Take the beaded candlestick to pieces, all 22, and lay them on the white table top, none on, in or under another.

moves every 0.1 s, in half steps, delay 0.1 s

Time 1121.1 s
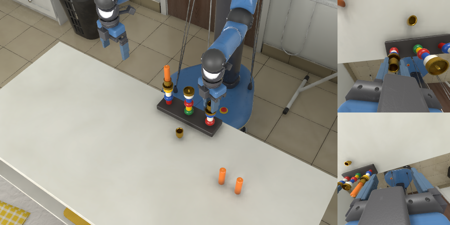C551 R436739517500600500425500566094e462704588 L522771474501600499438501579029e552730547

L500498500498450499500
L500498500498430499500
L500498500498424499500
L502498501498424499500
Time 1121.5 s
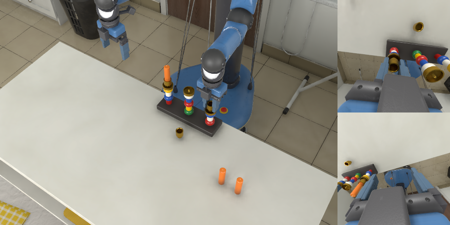C551 R436739517500600500425500566094e462704588 L522771474501600499413501548029e552730546

L502498501498424499500
L500498500498422499500
L500500500500422500500
L502500501500424500500
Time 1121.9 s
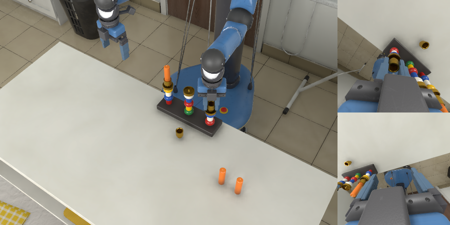C551 R436739517500600500425500566094e462704588 L522771474502600500401502483029e552730546

L502498501500424500500
L500498500498422499500
L500498500498422499500
L500498500500424500500
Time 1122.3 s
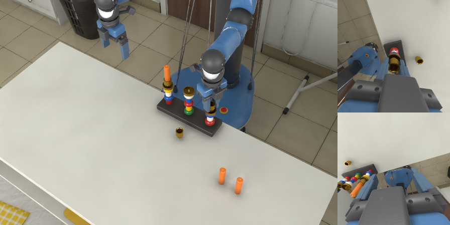C551 R436739517500600500425500566094e462704588 L522771474502600500423502436029e551730546

L500498500500424500500
L502498501498424499500
L501500503497422501500
L500500500497422501500
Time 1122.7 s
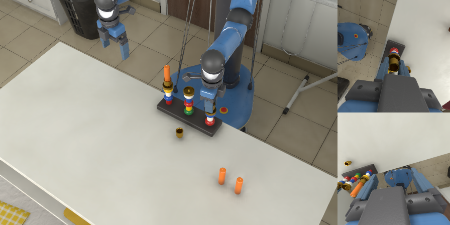C551 R436739517500600500425500566094e462704588 L522771474502600501472501404029e552730546

L500498500500424500500
L500498500500424500500
L500498500500422500500
L500498500500422500500
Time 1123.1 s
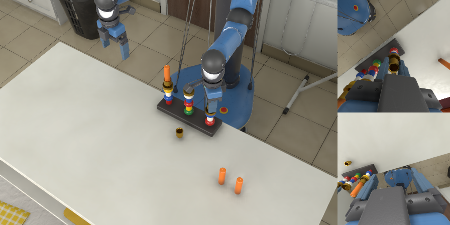C551 R436739517500600500425500566094e462704588 L522771474501600501531501405029e552730546

L500498500498442499500
L502498501498474499500
hold
L500500500
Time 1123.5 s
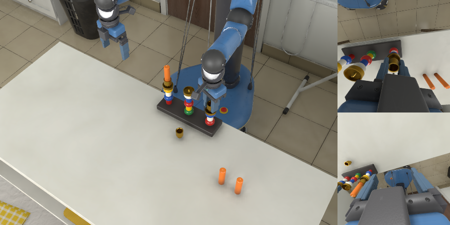C551 R436739517500600500425500566094e462704588 L522771474501600501561500421029e552730546

L500500500500500500500
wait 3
L502498501
L502496501
hold
L500496500
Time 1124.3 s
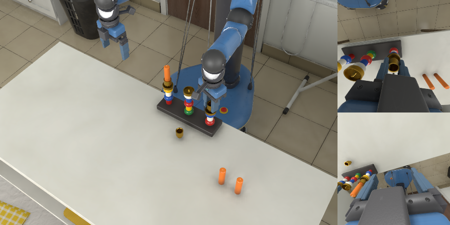C551 R436739517500600500425500566094e462704588 L522771474501600501561500421029e552730546

L500496500
L500496500
L500496500
L500496500
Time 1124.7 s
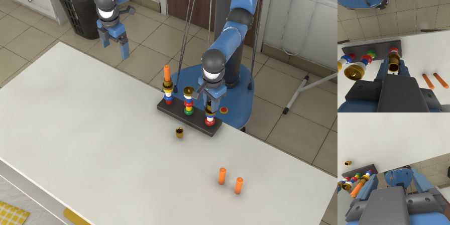C551 R436739517500600500425500566094e462704588 L522770474501600501561500421029e552730546

hold
L500496500
hold
hold
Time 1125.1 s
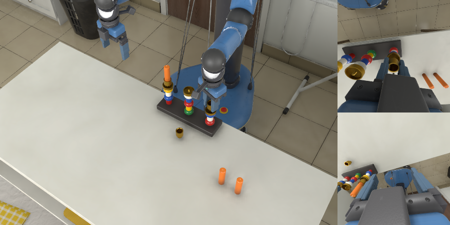C551 R436739517500600500425500566094e462704588 L522770474501600501561500421029e552730545

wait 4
L502492501500500500492
L500484500
L497480496499500502500
L495480493
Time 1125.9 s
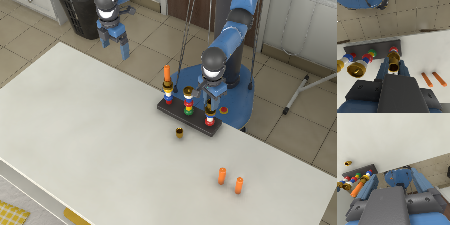C551 R436739517500600500425500566094e462704588 L522767474500600501561500421029e551729545

L487488477
L479496462
L472502442
L469512430497500501500
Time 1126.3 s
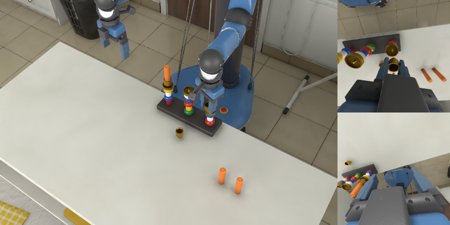C551 R436739517500600500425500566094e462704588 L518766466500600501561501421029e548724537

L474536437
L481560454
L485566472
L491560484
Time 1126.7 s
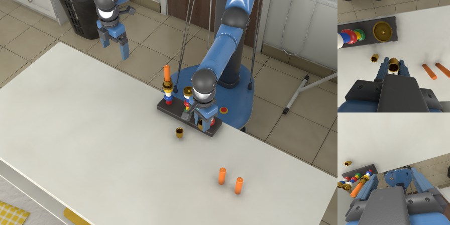C551 R436739516500600500425500566094e462704588 L513778455500600501561500421029e544716528

L496552491
L499550497
L500550500
L498550499
